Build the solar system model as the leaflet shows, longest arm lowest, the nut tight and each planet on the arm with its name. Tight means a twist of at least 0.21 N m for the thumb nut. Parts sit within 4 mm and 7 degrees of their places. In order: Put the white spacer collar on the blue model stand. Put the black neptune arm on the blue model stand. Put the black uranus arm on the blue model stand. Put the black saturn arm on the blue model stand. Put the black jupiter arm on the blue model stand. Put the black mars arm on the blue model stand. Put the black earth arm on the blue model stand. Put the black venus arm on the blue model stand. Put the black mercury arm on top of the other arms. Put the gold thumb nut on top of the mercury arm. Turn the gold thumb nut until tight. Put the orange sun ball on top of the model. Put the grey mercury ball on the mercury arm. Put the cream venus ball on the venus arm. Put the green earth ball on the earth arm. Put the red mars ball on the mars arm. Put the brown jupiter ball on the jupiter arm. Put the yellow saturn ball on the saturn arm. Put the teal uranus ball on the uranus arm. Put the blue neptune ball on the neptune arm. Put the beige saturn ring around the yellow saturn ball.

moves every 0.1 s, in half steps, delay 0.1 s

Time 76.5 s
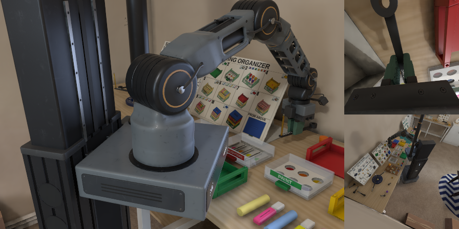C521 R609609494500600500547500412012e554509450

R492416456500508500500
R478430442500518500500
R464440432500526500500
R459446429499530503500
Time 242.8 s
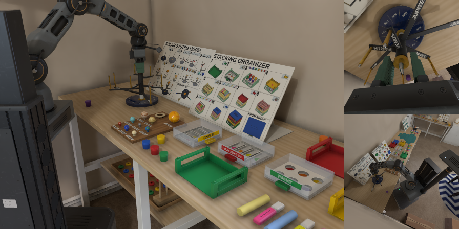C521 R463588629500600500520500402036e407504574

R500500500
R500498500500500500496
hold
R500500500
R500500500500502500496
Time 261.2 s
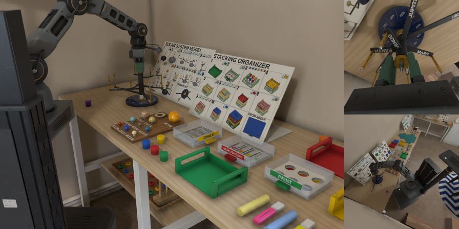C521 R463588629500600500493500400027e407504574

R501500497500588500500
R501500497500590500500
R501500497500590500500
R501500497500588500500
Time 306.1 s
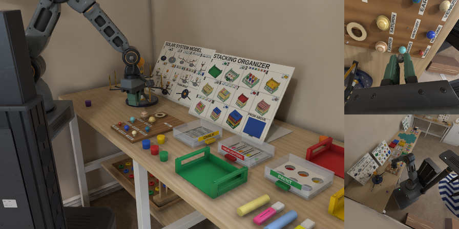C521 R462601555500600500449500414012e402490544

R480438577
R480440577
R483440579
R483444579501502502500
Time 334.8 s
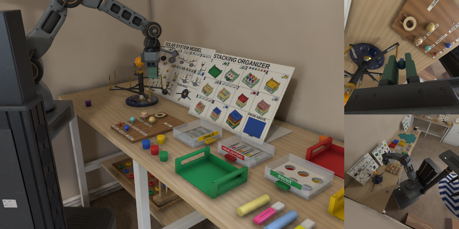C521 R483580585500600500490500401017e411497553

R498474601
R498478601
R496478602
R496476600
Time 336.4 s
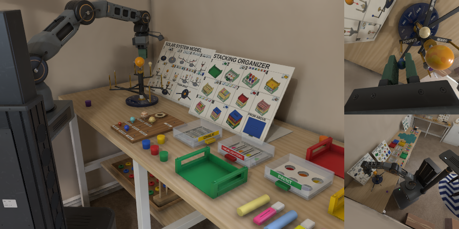C521 R465577647500600500490500401017e410514583

R499522503
R500516500
R500510500
R500510500
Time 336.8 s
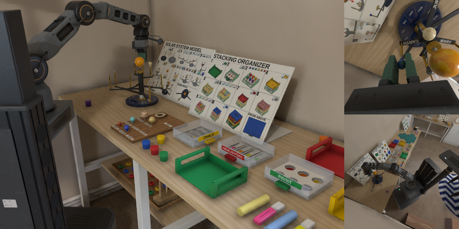C521 R465581647500600500490500401017e410515584

R500508500
hold
R500500500
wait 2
R500502500
hold
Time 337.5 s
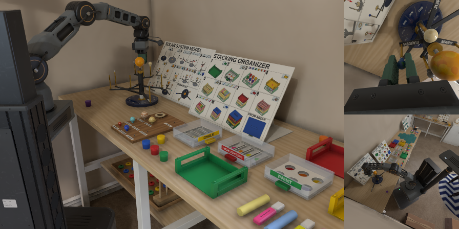C521 R465582647500600500490500401017e410515584

R500504500
R500504500
R500504500
R500504500
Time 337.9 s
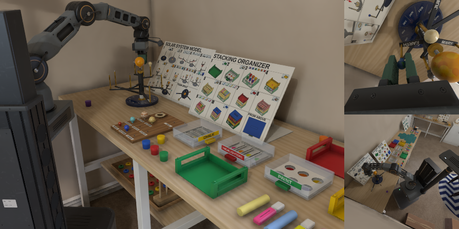C521 R465583647500600500490500401017e410516584

R498504501
R498504501
R500504500
R500504500
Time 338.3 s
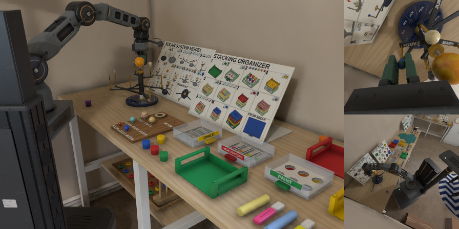C521 R465583647500600500490500401017e410516584

R500506500
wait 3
R500502500
R500500500
R500498500
hold
R500496500
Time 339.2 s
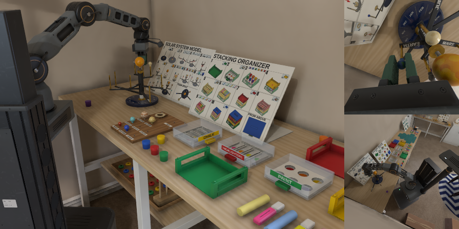C521 R465584647500600500490500401017e411516584

hold
hold
R500496500500500500514
R500496500500500500510
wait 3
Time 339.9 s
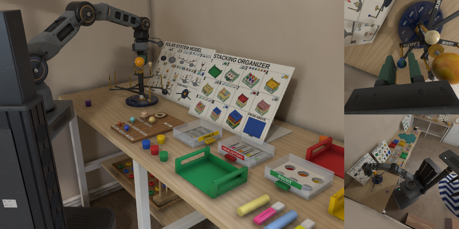C521 R465583647500600500490500401027e410516584

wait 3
R500496500
R500492500
R500486500
R500482500
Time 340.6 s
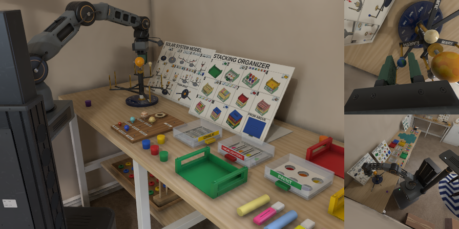C521 R465582647500600500490500401027e410515584

R501468502
R500454500
R498444488
R494442468
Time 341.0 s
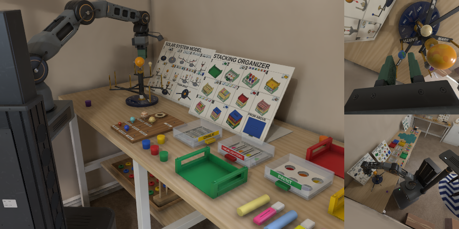C521 R465573646500600500490500400027e409513583

R490448442
R485460421
R483482407
R482500403
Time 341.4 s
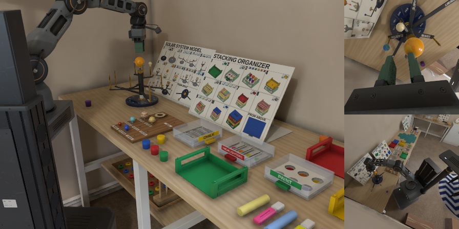C521 R462565631500600500490500401027e404500572

R481512401
R481516399
R479520402
R479524402
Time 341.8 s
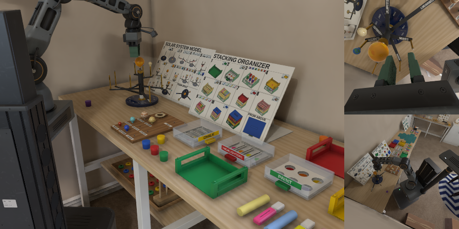C521 R458569608500600500490500400027e396491559

R481534407
R484544415
R485552419
R486552416
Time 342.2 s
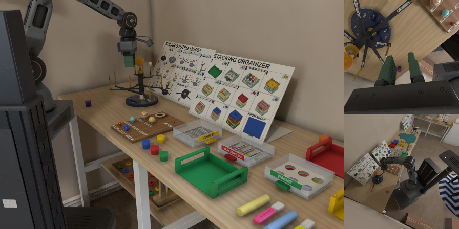C521 R454578590500600500490500400027e392487551

R486554414
R486554414
R486554414
R487554414
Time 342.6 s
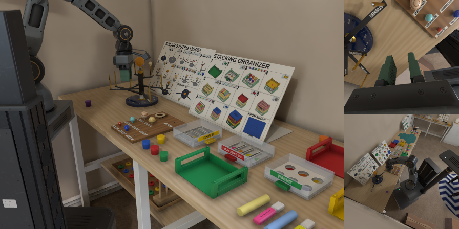C521 R452588574500600500490500400027e391486546

R488554416
R490556415
R491558417
R490560423
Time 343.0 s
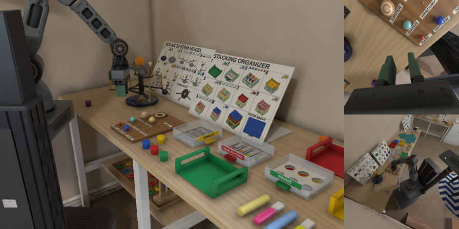C521 R450602554500600500490500401027e395487542

R493560437
R495558451
R499552471
R500544487
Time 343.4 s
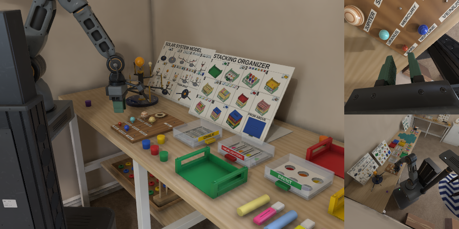C521 R449612546500600500490500401027e404491540

R499534498
R498524501
R498518501
R498518501
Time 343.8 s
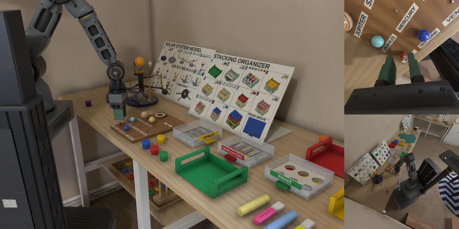C521 R448618545500600500490500400027e409493541

R500514500
R500510500
R499508498
R499508498
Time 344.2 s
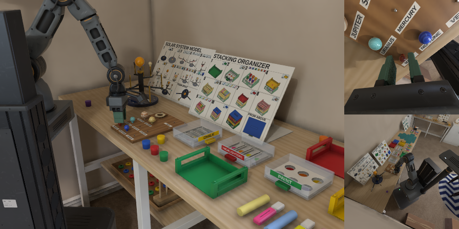C521 R448620545500600500490500400027e411495541

hold
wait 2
R500502500
R502508499
R502514499
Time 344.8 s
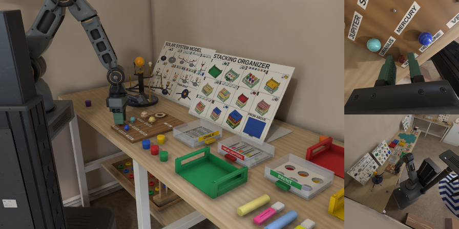C521 R448622545500600500490500401027e412495541

R500516500
R500514500
R500510500
hold
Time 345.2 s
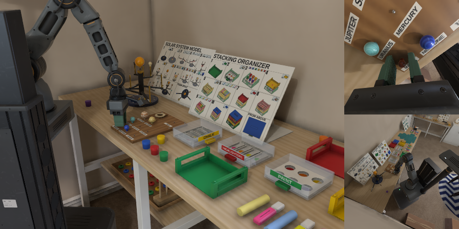C521 R449624545500600500490500401027e414497541

hold
hold
R500500500500500500496
hold
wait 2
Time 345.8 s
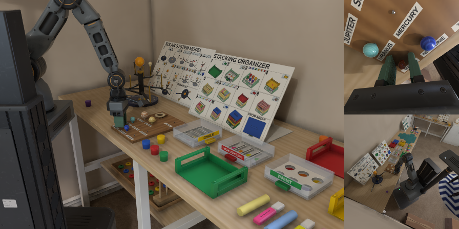C521 R448625545500600500490500401024e415497541

R500500500500500500496
hold
R500500500500500500496
hold
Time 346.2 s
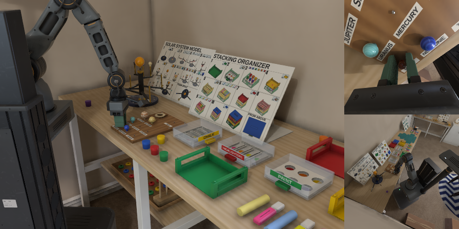C521 R448625545500600500490500400016e415497541

R500500500500500500496
hold
R500500500500500500496
hold
R500500500500500500496
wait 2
R498496501
R498492501
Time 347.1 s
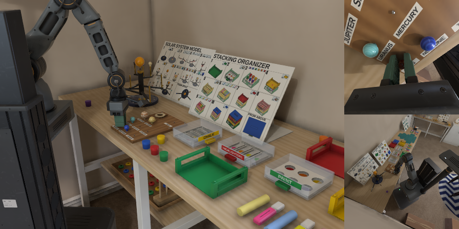C521 R448625545500600500490500400013e414497541

R500486500
R500482500
R500468500
R499454503
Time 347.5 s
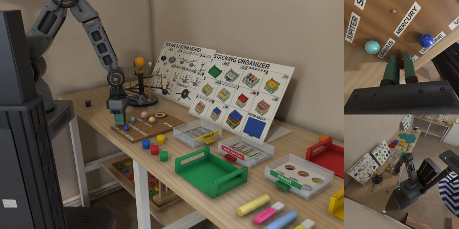C521 R448620545500600500490500400013e411495541

R501442510
R502438520
R505436542
R505436563
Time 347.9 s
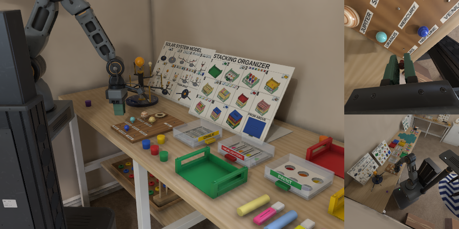C521 R449608550500600500490500401013e400489541

R507438575
R508440577
R508440577
R508440577
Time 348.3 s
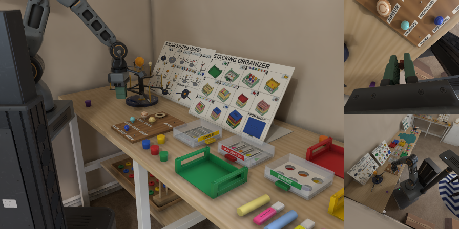C521 R450595565500600499490499401013e392486545

R508442579
R508444579
R506446580
R505452582
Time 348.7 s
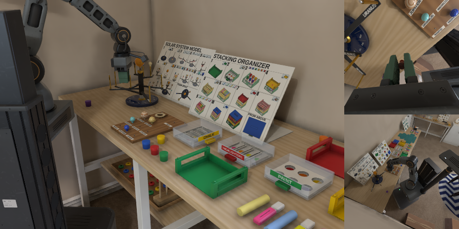C521 R451584580500600499490499401013e390486548

R505468589
R508482592
R507492588
R507498575
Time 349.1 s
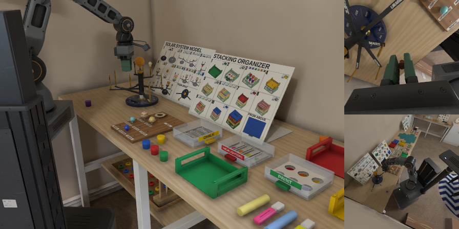C521 R453578600500600499490499401013e393488555

R504506553
R503512535
R500518519
R500520508
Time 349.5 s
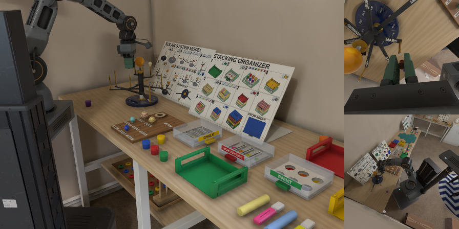C521 R453579608500600500490500400013e396491560

R500518500
R501514497
R502512499
R502512499
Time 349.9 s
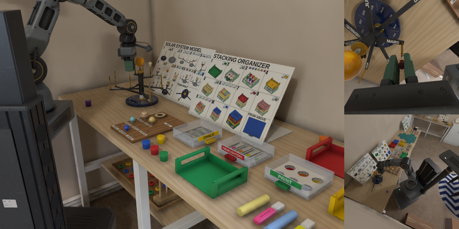C521 R453583609500600500490500400013e397492561

R500508500
R499506498
hold
hold
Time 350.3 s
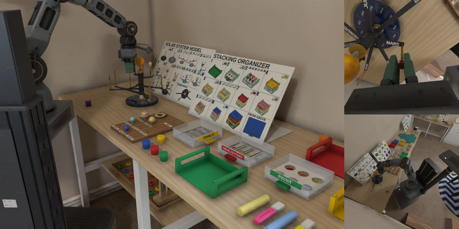C521 R453585609500600500490500400013e398492561

hold
R501500502
R501502502
R500504500
R499506498
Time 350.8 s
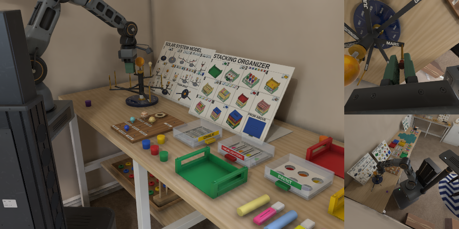C521 R453585609500600500490500400013e398492561

hold
R500504500
R500504500
R500506500
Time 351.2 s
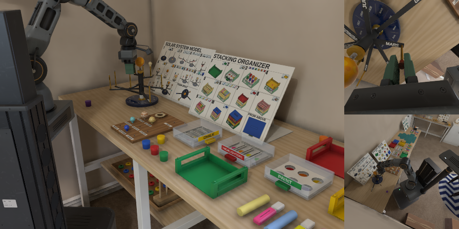C521 R453586608500600500490500400013e398493561

hold
R501504502
R501504502
R499506503
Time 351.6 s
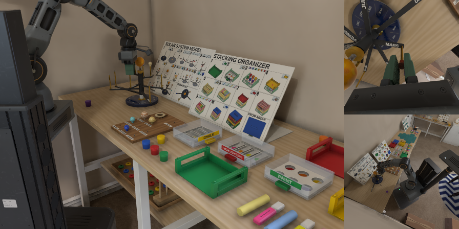C521 R453587608500600500490500400013e398493562

hold
hold
R501504502
R501502502
hold
R501500502
hold
R501498502
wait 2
R500500500502500499528
hold
